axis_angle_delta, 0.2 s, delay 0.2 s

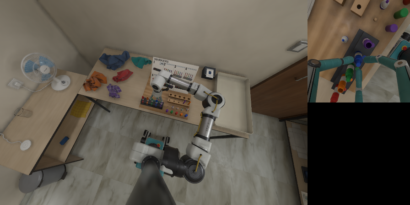R 469 95 120, 0 0 -100, -100 -3 0, 25, tips 0 -19 200, 16 10 199, -17 10 199. Base. Camera 114 13 999, 34 11 -93, 29 -96 0

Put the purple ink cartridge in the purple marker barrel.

position: 0.5 -1.8 3.0; gripper: 2.6; thumb: 0.0 0.0 0.0; index: 0.0 0.0 0.0; middle: 0.0 0.0 0.0
base: 0.0 0.0 0.0
